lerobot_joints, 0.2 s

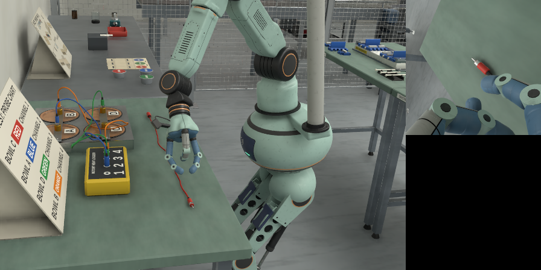R joints -31 30 112 82 35 47, 373 413 84, 0 71 -70, 0 -70 -71, 26, tips 0 28 102, 15 9 146, -15 9 146. Torso joints 266. Base. Camera 641 1574 689, -24 -89 -39, -97 24 5
{"j1.pos": -30.5, "j2.pos": 29.6, "j3.pos": 112.1, "j4.pos": 82.0, "j5.pos": 34.7, "j6.pos": 47.0, "grip.pos": 18, "thumb_x.pos": 0.0, "thumb_y.pos": 28.5, "thumb_z.pos": 102.1, "index_x.pos": 15.0, "index_y.pos": 9.1, "index_z.pos": 146.4, "middle_x.pos": -15.0, "middle_y.pos": 8.7, "middle_z.pos": 146.3, "t1.pos": 265.6, "forward.pos": 0.0, "left.pos": 0.0, "turn_left.pos": 0.0}

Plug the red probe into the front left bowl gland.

{"j1.pos": -31.6, "j2.pos": 32.4, "j3.pos": 110.8, "j4.pos": 85.1, "j5.pos": 34.2, "j6.pos": 44.1, "grip.pos": 18, "thumb_x.pos": 0.0, "thumb_y.pos": 28.5, "thumb_z.pos": 101.6, "index_x.pos": 15.6, "index_y.pos": 9.6, "index_z.pos": 146.4, "middle_x.pos": -15.2, "middle_y.pos": 8.8, "middle_z.pos": 146.4, "t1.pos": 265.5, "forward.pos": -0.1, "left.pos": 0.2, "turn_left.pos": 0.0}
